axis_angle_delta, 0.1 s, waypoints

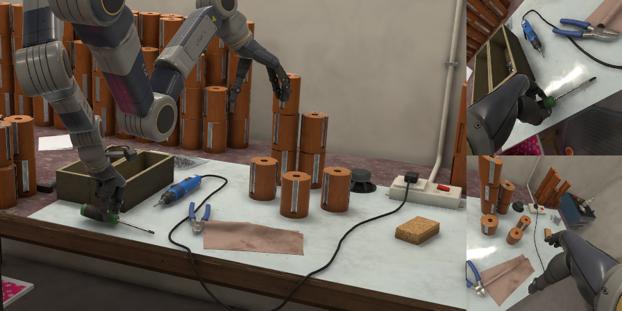R 523 43 341, 0 0 -100, 100 0 0, 96, tips 15 -12 123, 21 106 124, 4 106 125, -13 107 122, -28 104 102. L 221 198 27, -15 -14 -98, -70 -68 20, 7, tips 15 -32 123, 16 -64 125, 7 -44 65, -10 -41 58, -22 -41 52. Camera -196 -1437 718, 39 87 -30, 92 -40 4

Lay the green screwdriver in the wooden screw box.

right position: -0.1 0.0 0.0; rotation: 0.12 -0.99 0.03 0.1
left position: 0.0 0.0 5.6; rotation: -0.01 -0.11 -0.99 6.9; gripper: 0.0; thumb: 0.5 -3.7 -1.9; index: 0.7 3.6 -1.9; middle: 0.0 -0.1 -0.2; ring: 0.0 -0.1 -0.2; little: 0.0 0.0 0.0
